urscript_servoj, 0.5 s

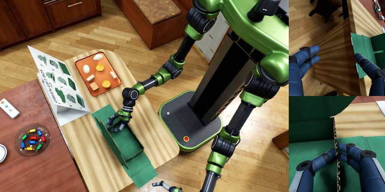R joints -8 12 93 44 -58 67, 703 -79 43, 80 4 -60, 5 -100 0, 0, tips 0 -7 142, 12 8 144, -12 8 144. L joints 34 30 55 84 -103 48, 661 352 18, 59 -55 -59, -16 -80 58, 71, tips 0 45 145, 12 -43 146, -12 -44 147. Torso joints 497. Base. Camera 846 356 1319, -29 -36 -88, -85 53 7
servoj([-0.1347, 0.2018, 1.6203, 0.7660, -1.0151, 1.1622]) # right
rq_move(255) # right
set_thumb([0.000, -0.007, 0.142]) # right
set_index([0.012, 0.008, 0.144]) # right
set_middle([-0.012, 0.008, 0.144]) # right
servoj([0.5911, 0.5165, 0.9519, 1.4636, -1.7953, 0.8457]) # left
rq_move(111) # left
set_thumb([0.000, 0.045, 0.145]) # left
set_index([0.012, -0.043, 0.146]) # left
set_middle([-0.012, -0.044, 0.147]) # left
set_torso([0.497])
set_base([0.000, 0.000, 0.0000])

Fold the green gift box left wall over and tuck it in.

servoj([-0.1369, 0.1877, 1.5915, 0.7990, -0.9531, 1.0927]) # right
set_thumb([0.000, 0.005, 0.136]) # right
set_index([0.012, -0.001, 0.140]) # right
set_middle([-0.012, -0.001, 0.140]) # right
servoj([0.5828, 0.5308, 0.8450, 1.4402, -1.7758, 0.7567]) # left
rq_move(109) # left
set_thumb([0.000, 0.046, 0.145]) # left
set_index([0.012, -0.044, 0.146]) # left
set_torso([0.496])
set_base([0.000, 0.000, -0.0001])
